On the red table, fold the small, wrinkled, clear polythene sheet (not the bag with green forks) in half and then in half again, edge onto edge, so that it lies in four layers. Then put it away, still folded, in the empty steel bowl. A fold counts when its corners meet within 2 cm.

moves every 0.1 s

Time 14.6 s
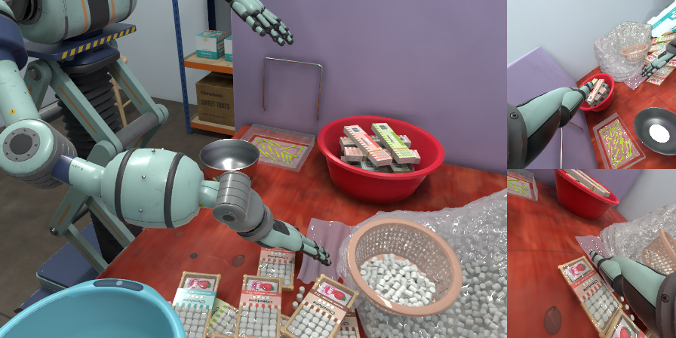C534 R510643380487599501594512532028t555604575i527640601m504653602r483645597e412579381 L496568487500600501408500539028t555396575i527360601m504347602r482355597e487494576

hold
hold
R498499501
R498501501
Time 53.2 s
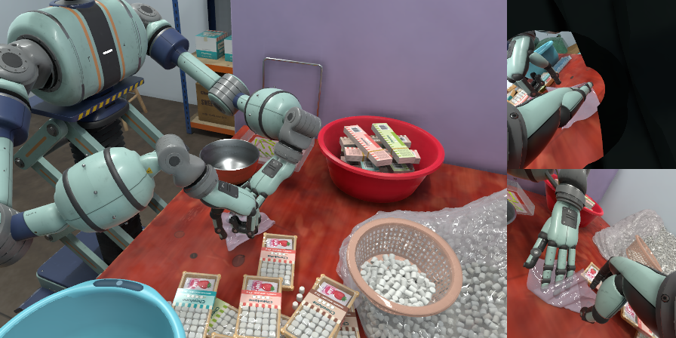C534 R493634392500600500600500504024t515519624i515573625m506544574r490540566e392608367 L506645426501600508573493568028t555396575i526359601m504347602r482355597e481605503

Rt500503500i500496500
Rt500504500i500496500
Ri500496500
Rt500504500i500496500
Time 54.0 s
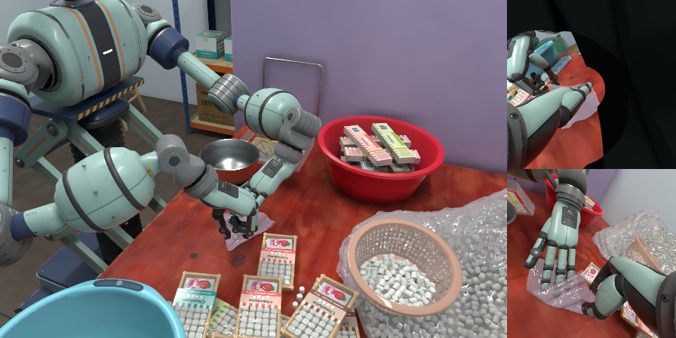C534 R493634392500600500600500504010t515528624i515563625m506544574r490540566e392608367 L506645426501600508573493568028t555396575i526359601m504347602r482355597e481605503

Rt500504500i501495500
Rt500504500i500495500
Rt500504500i500495500
Rt500504500i501495500
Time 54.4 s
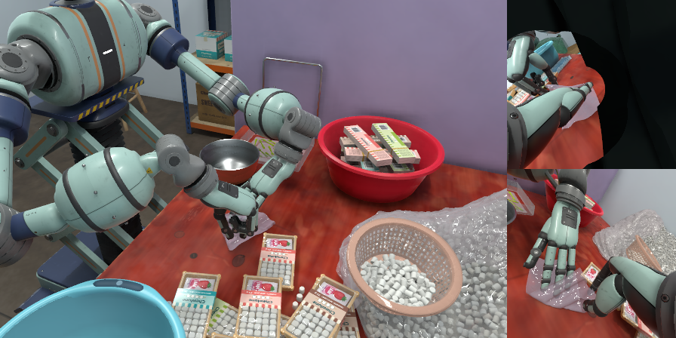C534 R493634392500600500600500504003t515533624i516558626m506544574r490540566e392608367 L506645426501600508573493568028t555396575i526359601m504347602r482355597e481605503

Rt500504500i501495500
R499498500t500504500i501495499
R499497500t500504500i501495499
R499496501t500504500i500496499
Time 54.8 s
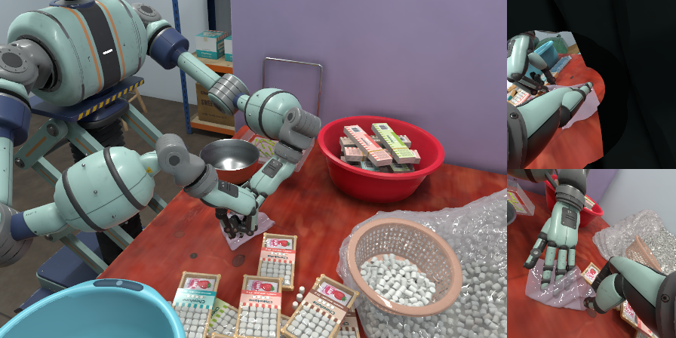C534 R493633392500600500600500504000t515537624i517552625m506544574r490540566e392608367 L506645426501600508573493568028t555396575i526359601m504347602r482355597e481605503

R499496501t500505500
R500497500t500506500i500496499
R500497500t500507499
Rt500507499i500497499
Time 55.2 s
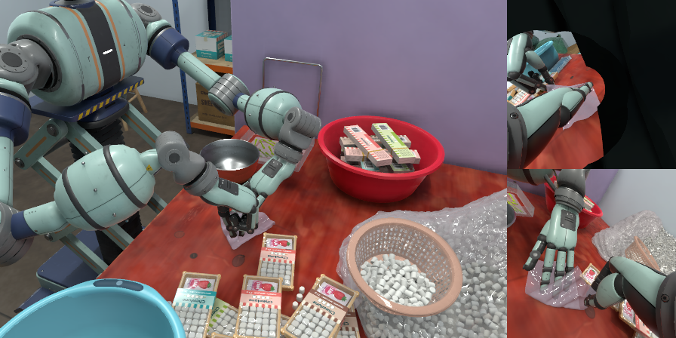C534 R493632392500600500600500504000t514539626i516553626m506544574r490540566e392608367 L506645426501600508573493568028t555396575i526359601m504347602r482355597e481605503

Rt501507498i501493498m500500499r500500499
Rt501512496i502488496m500500497r500500497
Rt501514495i502487495 Lm500508508
Rm500500497r500500497
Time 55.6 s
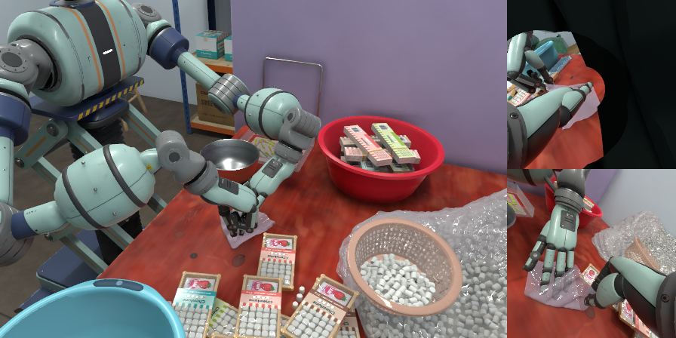C534 R493632392500600500600500504000t515540625i516552626m506544572r490540564e393608367 L506645426501600508573493568028t555396575i526359601m504347602r482355597e481605503

Rm500500497r500500497
Rm500500497
Rm500500497r500500497
Rm500500497
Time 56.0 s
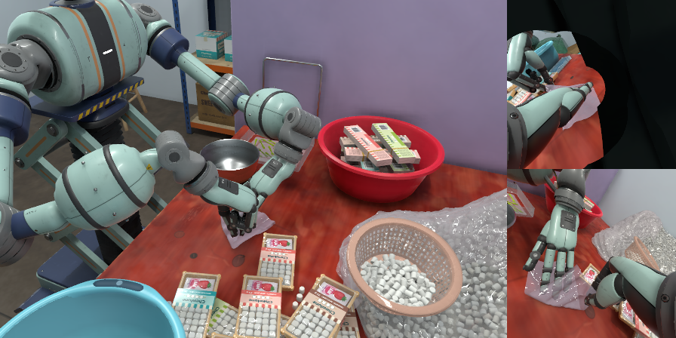C534 R493632392500600500600500504000t515541625i516553626m506544568r490541560e393608367 L506645426501600508573493568028t555396575i526359601m504347602r482355597e481605503

Rm500500497r500501497 Lm500507507
R499499500m500500497
Rm500500497r500501498
Rm500501498r500501498
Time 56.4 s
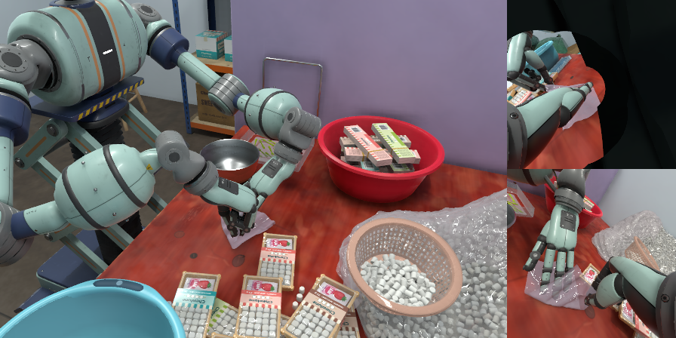C534 R493632392500600500600500504000t515541625i516553626m506544564r490542557e392608366 L506645426501600508573493568028t555396575i526359601m504347602r482355597e481605503

Lm500507508
Rm500501499r500501499
hold
hold
hold
Lm500507507
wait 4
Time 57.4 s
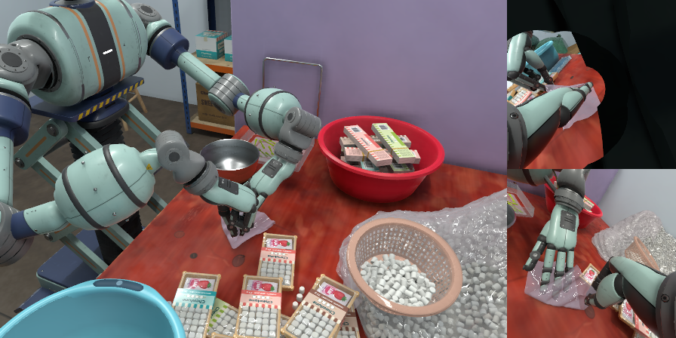C534 R493632392500600500600500504000t515541625i516553626m506545563r490543556e392608366 L506645426501600508573493568028t555396575i526359601m504347602r482355597e481605503

R498497504500494500500
R497494508500488500500
R497492509500486500500
R497493510500485500500
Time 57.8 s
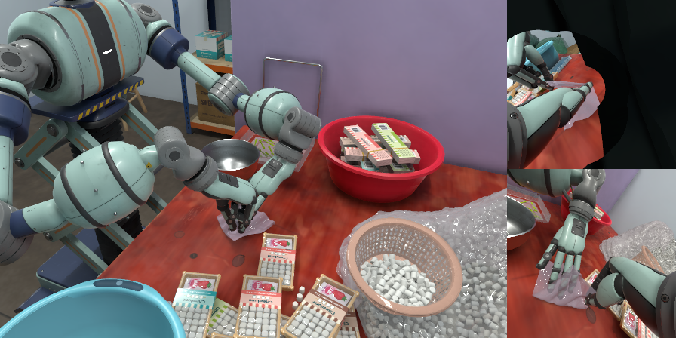C534 R492630395500600499598501518000t514541625i516553626m506545563r490543556e393606366 L506645426501600508573493568028t555396575i526359601m504347602r482355597e481605503

R497493510500485500500
R498493510500485500500
R498494510500484500500t502512496
R498495510501484500500
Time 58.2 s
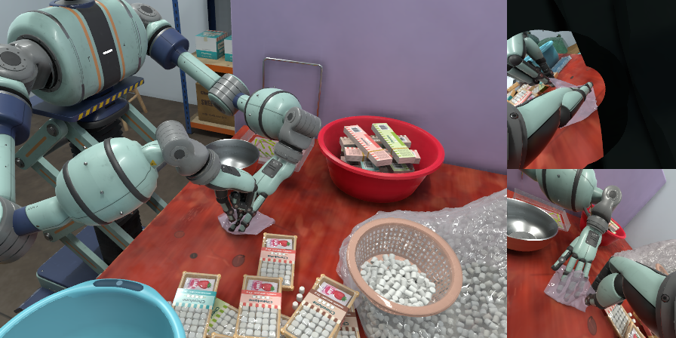C534 R491627399500600499592501540000t514541625i516553626m506545563r490543556e395605366 L506645426501600508573493568028t555396575i526359601m504347602r482355597e481605503

R498495511501484500500
R498495510500485500500
R498497507500491500500
hold
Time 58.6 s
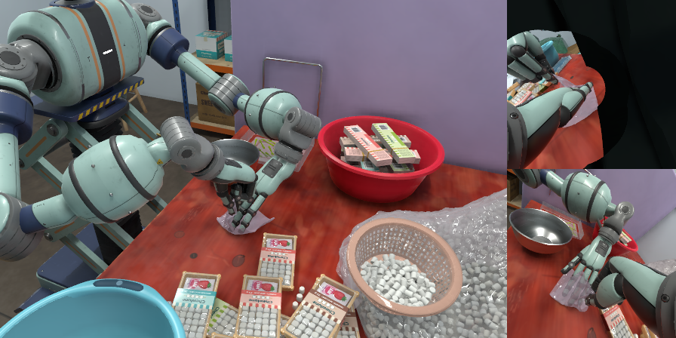C534 R491626403500600500582500558000t513541625i516553626m506545563r490543556e397605367 L506645426501600508573493568028t555396575i526359601m504347602r482355597e481605503

hold
hold
hold
hold
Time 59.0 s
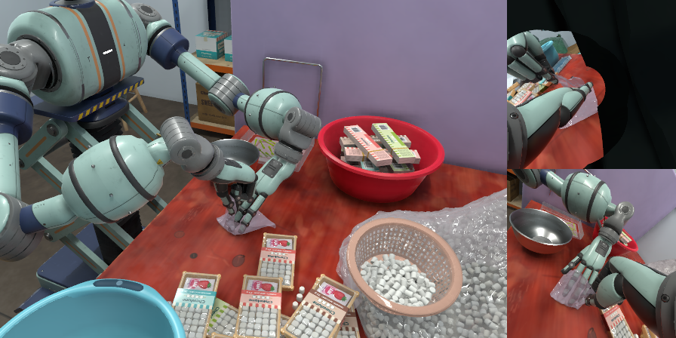C534 R491626403500600500582500558000t513541625i516552626m506545563r490543556e397605367 L506645426501600508573493568028t555396575i526359601m504347602r482355597e481605503

hold
hold
hold
hold
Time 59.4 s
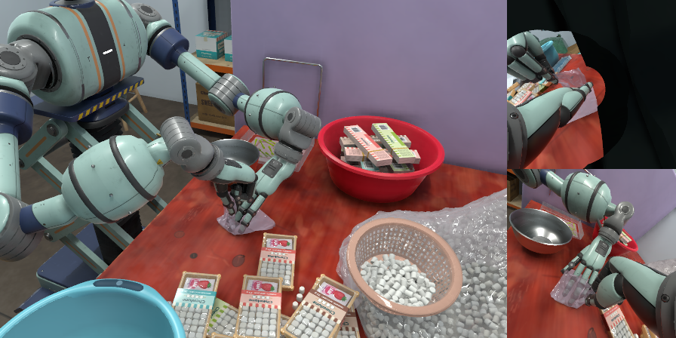C534 R491626403500600500582500558000t513541625i516552626m506545563r490543556e397605367 L506645426501600508573493568028t555396575i526359601m504347602r482355597e481605503

hold
hold
hold
hold
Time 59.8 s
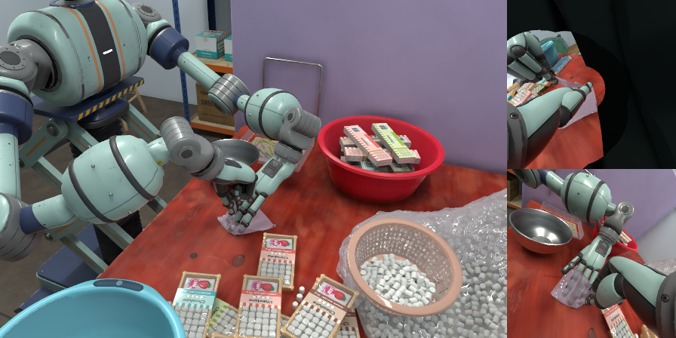C534 R491626403500600500582500558000t513541625i516552626m506545563r490543556e397605367 L506645426501600508573493568028t555396575i526359601m504347602r482355597e481605503

hold
hold
hold
hold
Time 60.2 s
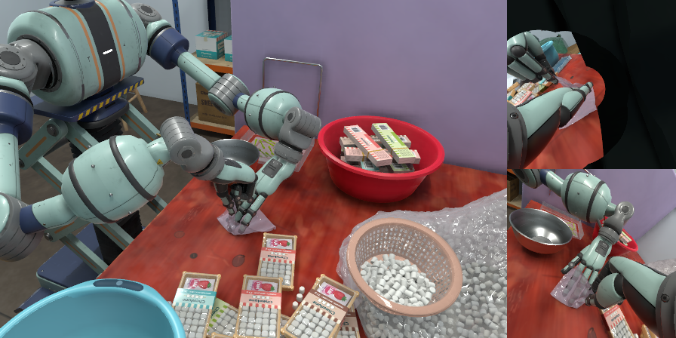C534 R491626403500600500582500558000t513541625i516552626m506545563r490543556e397605367 L506645426501600508573493568028t555396575i526359601m504347602r482355597e481605503

hold
hold
hold
R503501499500499500500
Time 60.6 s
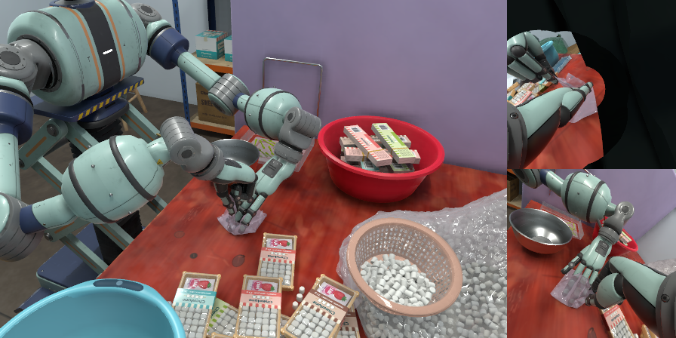C534 R491626403500600500582500558000t513541625i516552626m506545563r490543556e397605367 L506645426501600508573493568028t555396575i526359601m504347602r482355597e481605503

R506503498500498500500
R508504498500497500500
R508504499
R507504499500499500500
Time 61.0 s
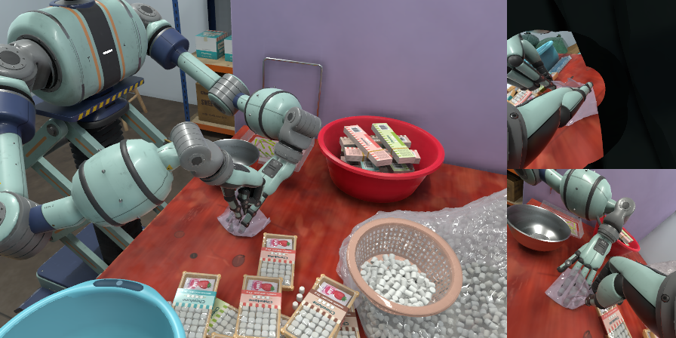C534 R495628402500600500580500560000t513541625i516552626m506545563r490543556e400605368 L506645426501600508573493568028t555396575i526359601m504347602r482355597e481605503

R507504499
R507504500
R507504500
R504503500 Lm499507508
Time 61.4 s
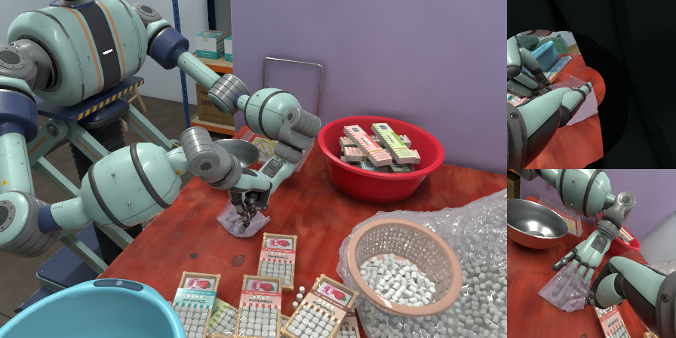C534 R498629402500600500580500560000t513541625i516552626m506545563r490543556e403606369 L506645426501600508573493568028t555396575i526359601m504347602r482355597e481605503

hold
hold
hold
hold
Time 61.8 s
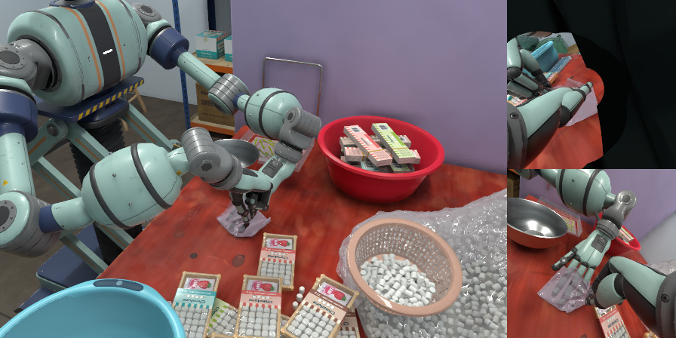C534 R498630402500600500580500560000t513541625i516552626m506545563r490543556e403606370 L506645426501600508573494568028t555396575i526359601m504347602r482355597e481605503

hold
hold
hold
Lm500507507
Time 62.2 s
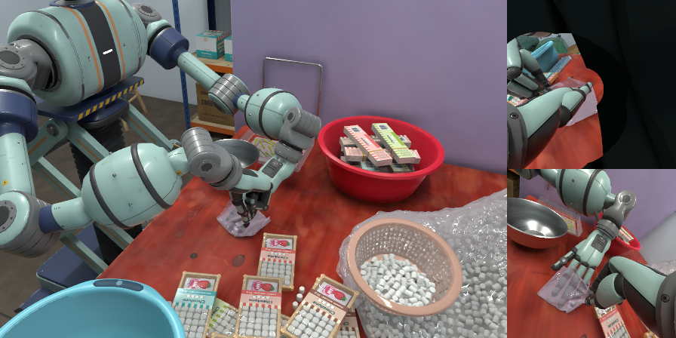C534 R498630402500600500580500560000t513541625i516552626m506545563r490543556e403606370 L506645426501600508573494568028t555396575i526359601m504347602r482355597e481605503

hold
Lm500507506
hold
hold
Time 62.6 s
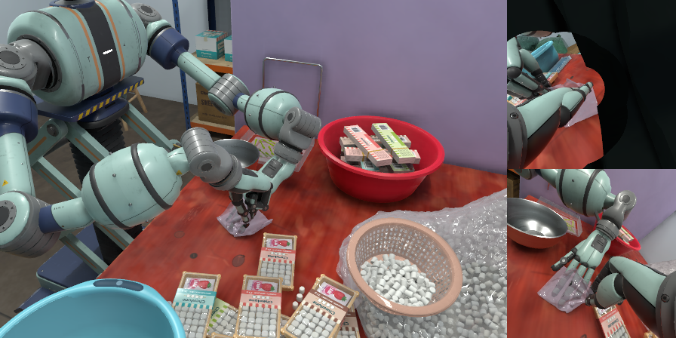C534 R498630402500600500580500560000t513541625i516552626m506545563r490543556e403606370 L506645426501600508573493568028t555396575i526359600m504347602r482355597e481605503

Lm500507507
Lm500508508
hold
hold
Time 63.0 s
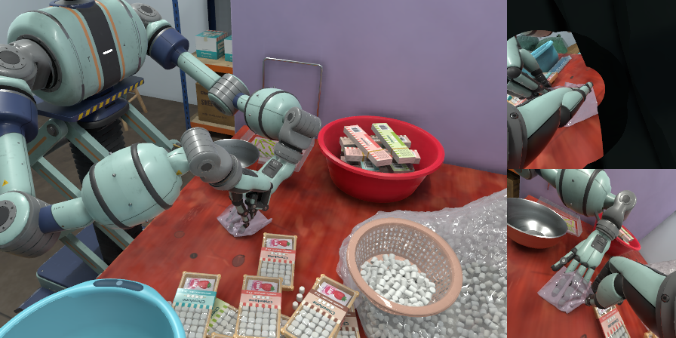C534 R498630402500600500580500560000t513541625i516552626m506545563r490543556e403606370 L506645426501600508573493568028t555396575i526359600m504347602r482355597e481605503

hold
R498498496 Lm500508508
R496496492500501500500
R495495490500502500500 Lm500508509
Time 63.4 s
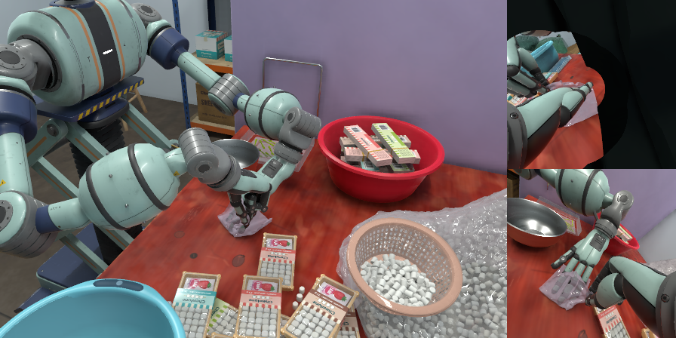C534 R497629400500600500580500560000t513541625i516552626m506545563r490543556e402605369 L506645426501600508573493568028t555396575i526359600m504347602r482355597e481605503

R495496491500502500500
R495497491500502500500
R494498491500502500500 Lm500507507
R493499491500502500500 Lm500506507
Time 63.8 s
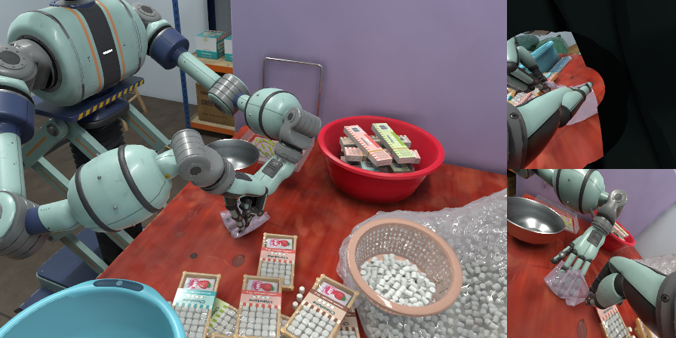C534 R495628396500600500582501558000t513541625i516552626m506545563r490543556e400604367 L506645426501600508573494568028t555396575i526359600m504347602r482355597e481605503

R493500492500502500500
R493501492500502500500
R493501492500502500500
R492501491500502500500 Lm500508508
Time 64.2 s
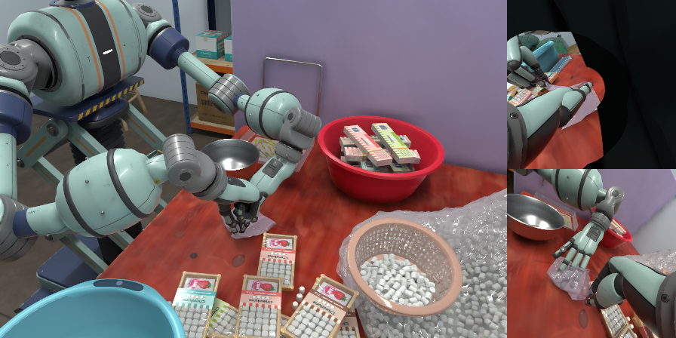C534 R492629392500600500584501555000t513541625i516552626m506545563r490543556e396604366 L506645426501600508573494568028t555396575i526359600m504347602r482355597e481605503

R492501492500502500500
Lm499507507
Lm500506506
hold
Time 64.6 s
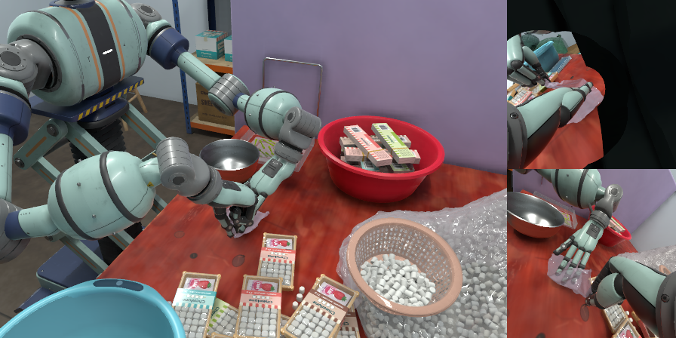C534 R491629390499600500584501554000t513541625i516552626m506545563r490543556e394604365 L506645426501600508573494568028t555396575i526359600m504347602r482355597e481605503

Lm500506506
hold
hold
hold
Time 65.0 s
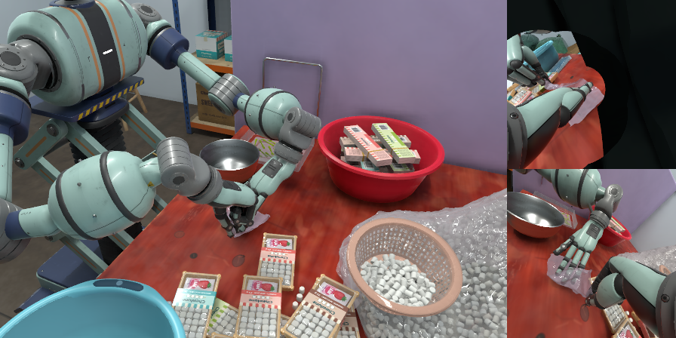C534 R491629390499600500584501554000t513541625i516552626m506545563r490543556e394604365 L506645426501600508573493568028t555396575i526359600m504346602r482355597e481605503

hold
Lm500507507
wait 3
Lm500507508
hold
hold
R501501503
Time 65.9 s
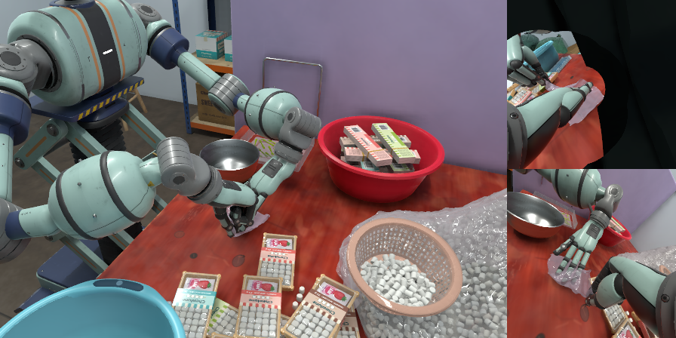C534 R491629390499600500584501554000t513541625i516552626m506545563r490543556e394604365 L506645426501600508573493568028t555396575i526359600m504346602r482355597e481605503

R504503507
R506504510500499500500
R506504510
R506504510500498499500
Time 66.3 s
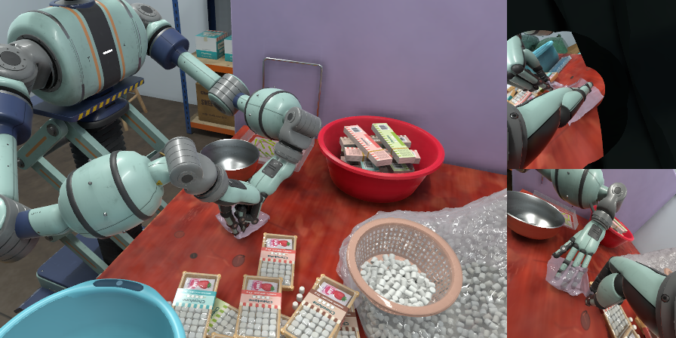C534 R493631394499600500584501555000t513541625i516552626m506545563r490543556e397605367 L506645426501600508573493568028t555396575i526359600m504346602r482355597e481605503

R506505510500498499500
R507505509500498500500
R507504509500498500500
R504502506
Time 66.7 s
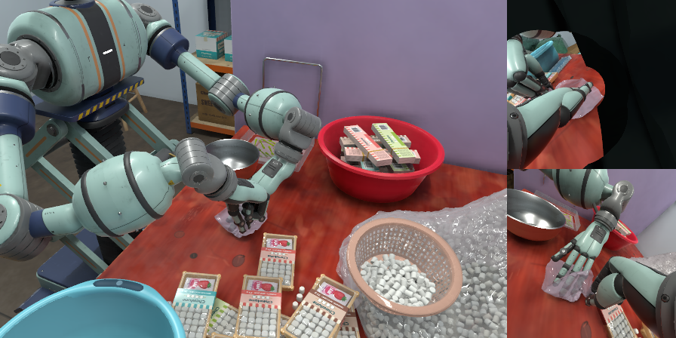C534 R497633398500600499582501557000t513541625i516552626m506545563r490543556e400607369 L506645426501600508573493568028t555396575i526359600m504346602r482355597e481605503

hold
hold
hold
hold
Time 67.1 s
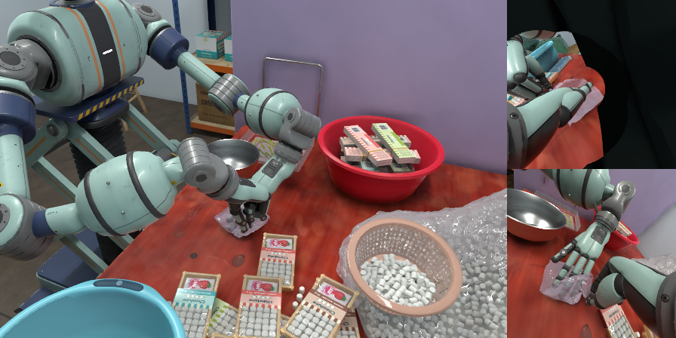C534 R497633398500600499582500557000t513541625i516552626m506545563r490543556e400607369 L506645426501600508573493568028t555396575i526359600m504347602r482355597e481605503

hold
Lm500508507
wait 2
Lm500509508
hold
Lm500508508
hold
Lm500507507
Lm500507508
Rt503510496i502490496m500500501r500500501
Rt502499499i500501500m500499505r500499504
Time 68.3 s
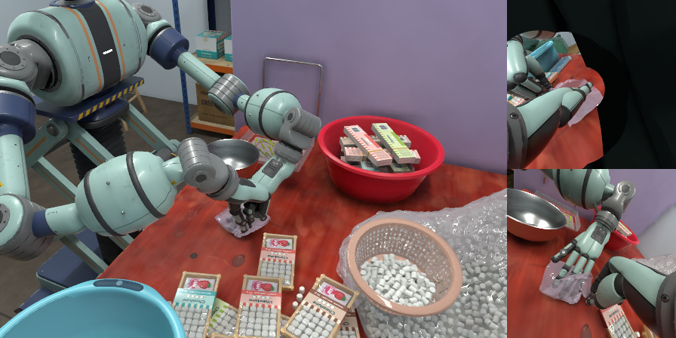C534 R497633398500600499582500557000t513541625i516552626m506545563r490543556e400607369 L506645426501600508573493568028t555396575i526359600m505348602r482355597e481605503

Rt502486500i499515501m500498508r500500506 Lm500507507
Rt502481500i498520500m500500506r500498508 Lm500506507
Ri499518500m500500503r500498507
Ri499509499m500500502 Lm499505506
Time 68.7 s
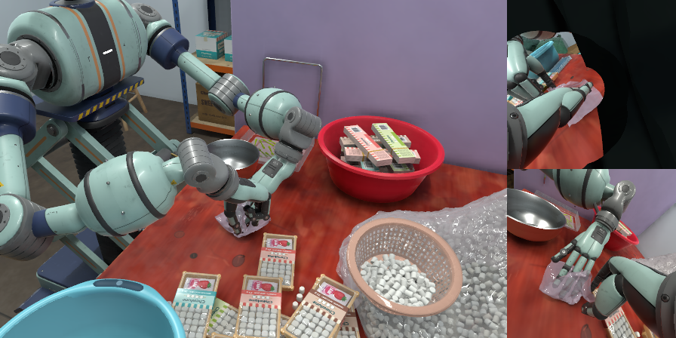C534 R497633398500600499582500557015t515526625i515567626m506544570r490541564e400607369 L506645426501600508573494568028t555396575i526359600m505347603r482355597e481605503

Rm500500502 Li500497497
Rm500500502 Lm499505505
Rm500500502 Lm499505505
hold
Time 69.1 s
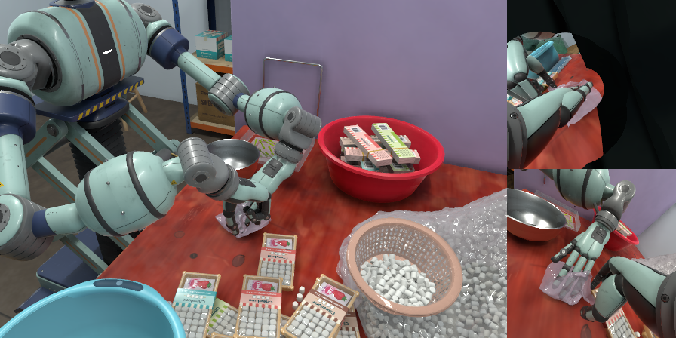C534 R497633398500600499582500557023t515520625i515573625m507544574r490540566e400607369 L506645426501600508573493568029t555396575i526356597m504347602r482355597e481605503

Rm500500502 Lm499506506
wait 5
R499495500
R499490500
R500487499e511493501
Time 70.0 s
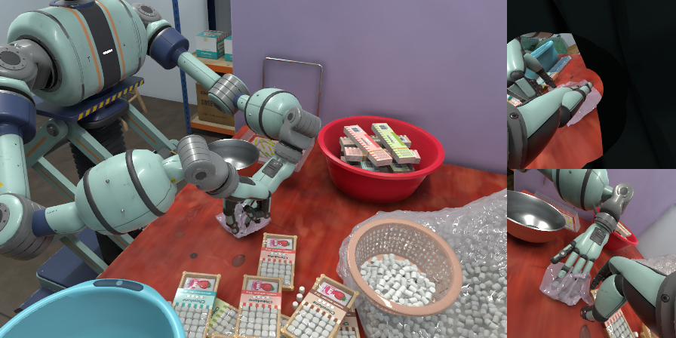C534 R497631398500600499582500557023t515520625i515573625m507544574r490540566e401606369 L506645426501600508573493568029t555396575i526356597m504347602r482355597e481605503

R500487499e511493501
R499488499e510494501
R497487498 Lm500505506
R494485496
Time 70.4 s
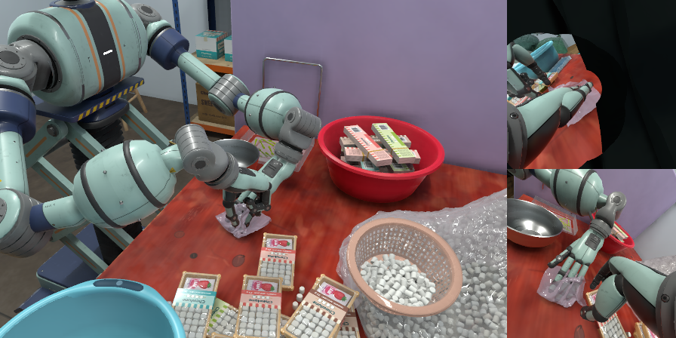C534 R497626397500600499582500557023t515520625i515573625m507544574r490540566e402603367 L506645426501600508573493568030t555396575i526356597m504347602r482355597e481605503

R491483494
R489481493
R488482492 Lm499505505
R492489495
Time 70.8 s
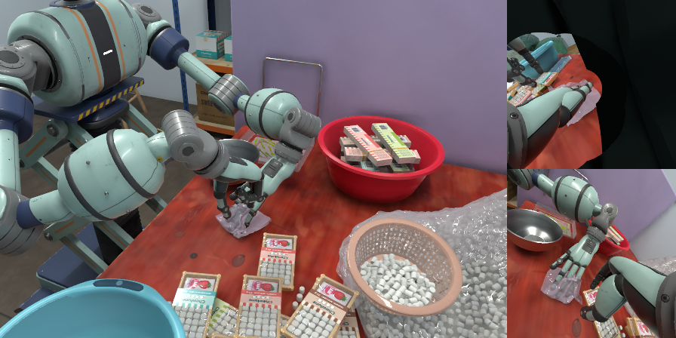C534 R493619394500600499582500557023t515520625i515573625m507544575r490540566e399600365 L506645426501600508573493568030t555396575i526356597m504346602r482355597e481605503

hold
Lm499506506
hold
hold
hold
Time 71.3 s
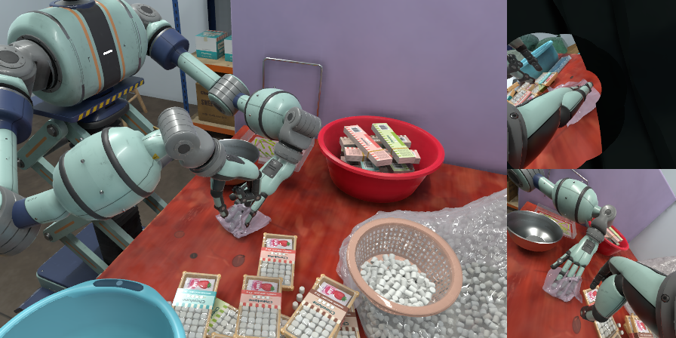C534 R492618394500600499582500557023t515520625i515573625m507544575r490540566e399599365 L506645426501600508573493568030t555396575i526356597m504346601r482355597e481605503

hold
L498500502m500506507
L499497503
L501496505e504486496
L503497506e506485498
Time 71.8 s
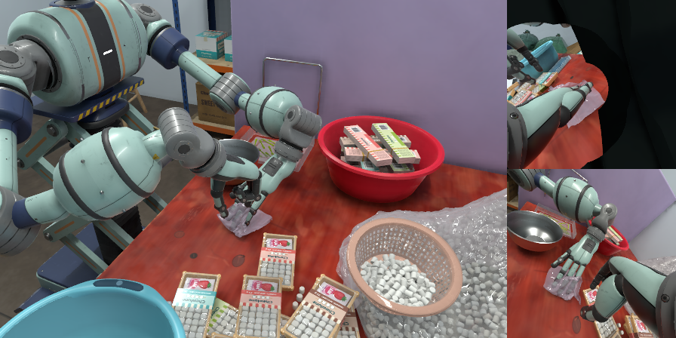C534 R493618394500600500582500557023t515520625i515573625m507544575r490540566e399599365 L506645426502600509573493568029t555396575i526356597m504349604r482355597e482604504

L505497508m500503504e506486498
L506498508m500502502e504487497
L507498509e504487497
L507499509m500504503e503488497
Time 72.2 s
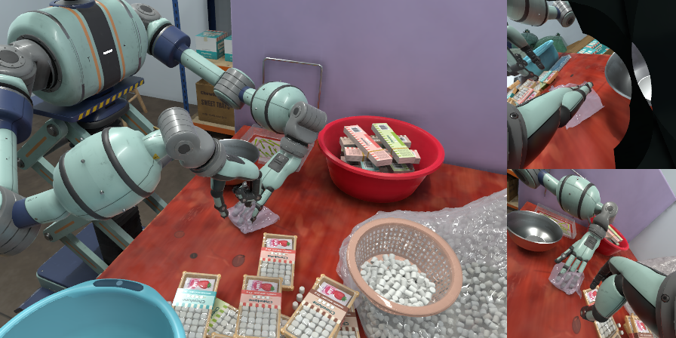C534 R493618394500600500582500557023t515520625i515573625m507544575r490540566e399599365 L510644429502600510573492568028t555396575i526356597m504351607r482355597e484602507

L508500510m500499498e503488497
L508500510m499498496e503487497
L507500510m499497495e503487496
L506499509m499497495e502488495
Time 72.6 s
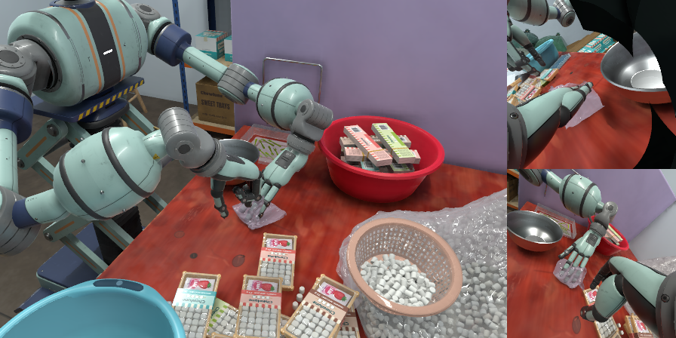C534 R493618394500600499582500557023t515520625i515573625m507544575r490540566e399599365 L514644433502600510573492568028t555396575i526356597m504350606r482355597e487600509

L503499506m500498494
L500499503m500501498
Lm500498496
Lm501499500
hold
